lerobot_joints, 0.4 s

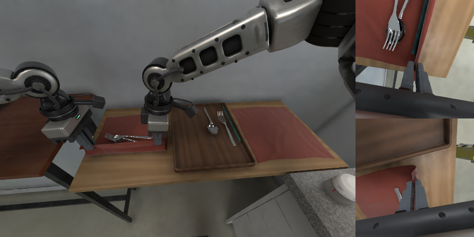R joints 114 8 -119 99 -61 57 -13, 372 34 55, -8 13 -99, -100 1 8, 5. L joints 104 61 -109 117 -81 81 -37, 373 241 55, -7 -6 -100, -100 1 7, 7. Torso joints 430. Base. Head -5 45. Camera 121 -7 395, 71 -6 -71, -9 -100 0
{"right_j1.pos": 113.8, "right_j2.pos": 7.9, "right_j3.pos": -118.6, "right_j4.pos": 99.4, "right_j5.pos": -61.3, "right_j6.pos": 57.1, "right_j7.pos": -12.6, "right_grip.pos": 4, "left_j1.pos": 104.4, "left_j2.pos": 61.0, "left_j3.pos": -109.3, "left_j4.pos": 117.0, "left_j5.pos": -81.2, "left_j6.pos": 80.8, "left_j7.pos": -36.7, "left_grip.pos": 6, "t1.pos": 429.6, "forward.pos": 0.0, "left.pos": 0.0, "turn_left.pos": 0.0, "pan.pos": -5.0, "tilt.pos": 45.0}

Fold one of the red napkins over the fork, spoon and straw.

{"right_j1.pos": 108.5, "right_j2.pos": 7.7, "right_j3.pos": -116.4, "right_j4.pos": 88.9, "right_j5.pos": -54.5, "right_j6.pos": 65.4, "right_j7.pos": -21.9, "right_grip.pos": 0, "left_j1.pos": 104.3, "left_j2.pos": 54.9, "left_j3.pos": -110.8, "left_j4.pos": 106.5, "left_j5.pos": -73.4, "left_j6.pos": 84.6, "left_j7.pos": -42.2, "left_grip.pos": 6, "t1.pos": 430.5, "forward.pos": -0.1, "left.pos": 0.1, "turn_left.pos": 0.0, "pan.pos": -5.0, "tilt.pos": 45.0}
